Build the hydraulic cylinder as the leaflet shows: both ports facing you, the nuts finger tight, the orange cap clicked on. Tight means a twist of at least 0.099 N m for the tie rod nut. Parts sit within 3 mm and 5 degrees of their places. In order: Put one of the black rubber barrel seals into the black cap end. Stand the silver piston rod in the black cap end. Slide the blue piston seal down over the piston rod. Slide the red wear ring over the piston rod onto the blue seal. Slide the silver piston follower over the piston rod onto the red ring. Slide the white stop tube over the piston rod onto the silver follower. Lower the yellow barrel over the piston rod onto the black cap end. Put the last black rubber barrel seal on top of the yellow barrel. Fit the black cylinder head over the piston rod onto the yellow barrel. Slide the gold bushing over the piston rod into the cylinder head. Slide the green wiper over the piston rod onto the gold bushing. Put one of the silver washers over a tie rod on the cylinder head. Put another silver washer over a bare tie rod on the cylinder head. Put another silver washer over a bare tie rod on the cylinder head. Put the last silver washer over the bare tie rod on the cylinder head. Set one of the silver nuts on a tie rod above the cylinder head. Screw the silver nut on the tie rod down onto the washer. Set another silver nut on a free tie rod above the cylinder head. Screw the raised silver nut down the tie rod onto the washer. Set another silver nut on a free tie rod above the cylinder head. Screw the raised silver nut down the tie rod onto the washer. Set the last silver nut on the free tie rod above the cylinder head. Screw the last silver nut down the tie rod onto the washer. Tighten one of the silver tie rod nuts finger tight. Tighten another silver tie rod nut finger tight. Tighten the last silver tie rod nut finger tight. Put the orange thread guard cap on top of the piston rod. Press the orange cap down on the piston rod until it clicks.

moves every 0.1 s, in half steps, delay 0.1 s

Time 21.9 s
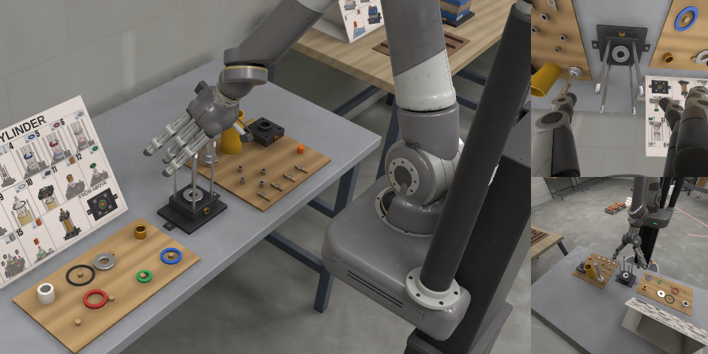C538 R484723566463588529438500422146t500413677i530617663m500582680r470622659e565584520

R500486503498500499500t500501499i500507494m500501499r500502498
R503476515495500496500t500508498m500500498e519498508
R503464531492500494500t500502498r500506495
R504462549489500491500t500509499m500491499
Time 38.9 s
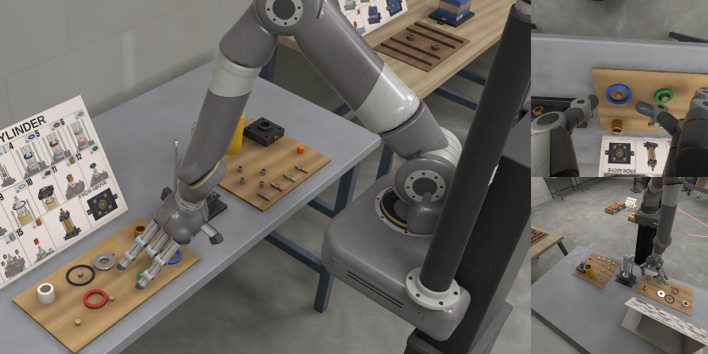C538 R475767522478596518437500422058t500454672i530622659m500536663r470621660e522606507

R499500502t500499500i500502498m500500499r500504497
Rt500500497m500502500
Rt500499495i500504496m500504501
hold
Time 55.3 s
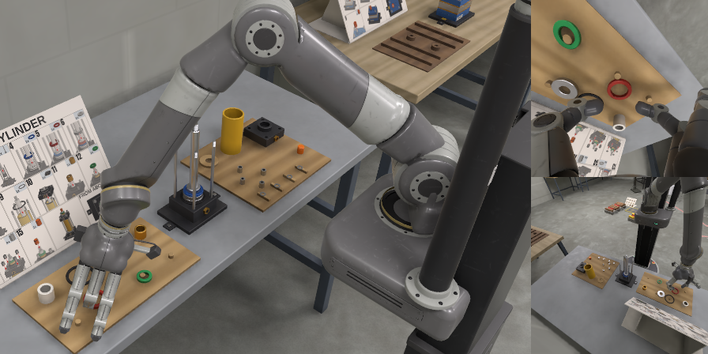C538 R439765487472596500497500400050t500462660i530624657m500536662r470625657e513615495

R502508501
R502502501
hold
hold
hold
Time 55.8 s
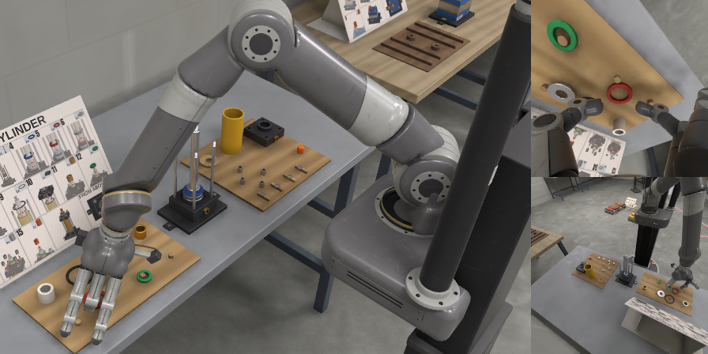C538 R439767488472596500497500400050t500462660i530624657m500536662r470625657e512617495

hold
R500518500
R501536498
R501536498
R500524500
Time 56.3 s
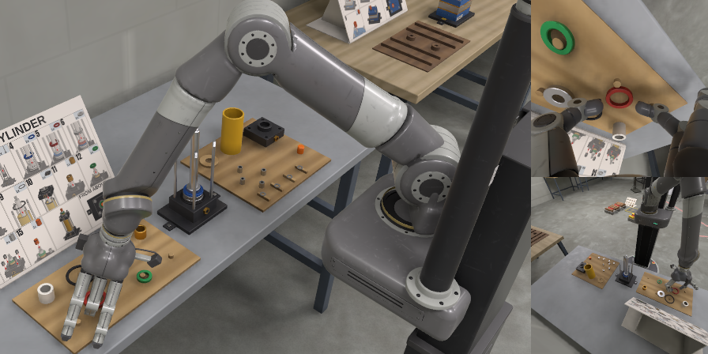C538 R439771488472596500497500400050t500462660i530624657m500536662r470625657e510620494

R502512501
hold
hold
Rt500505498m500495498
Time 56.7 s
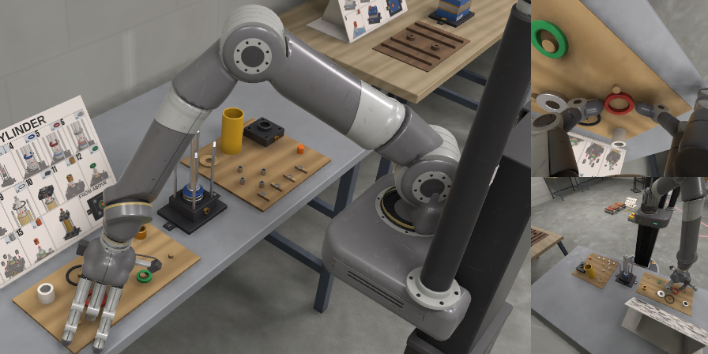C538 R439773487471596500497500400049t500463660i530624657m500536662r470625657e509622493

hold
hold
R501502498t500498501
R501498498t500498501i500499501m500497499r500498501
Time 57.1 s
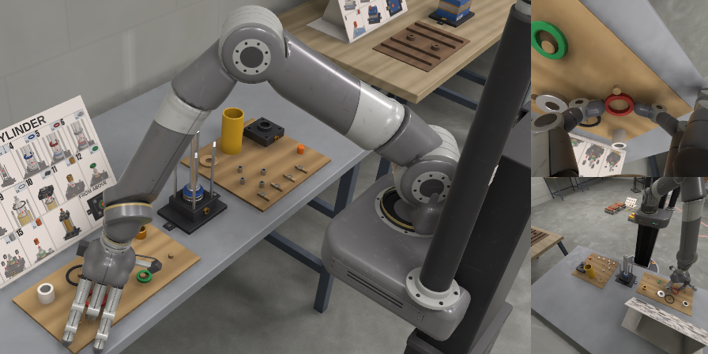C538 R439774488472596500497500400043t500466658i530624657m500532660r470625657e509622493

R500496500t500500501i500495504m500495498r500494505
Rt500501500i500493506m500496499r500493506
Rt500503498i500493506r500494505
R500498500i500492506r500492506
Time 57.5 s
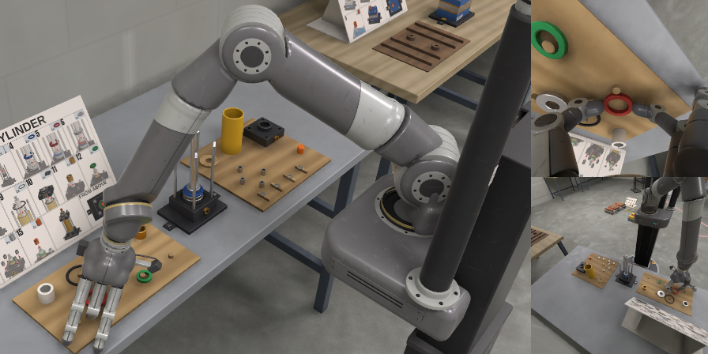C538 R439773487472596500497500400042t500464659i530620661m500530659r470620661e509622493

Rr500492506
Rt500504499m500495499r500492505
R500490503i500493505m500494499r500492505
R502472504t500504499i500492505r500492505
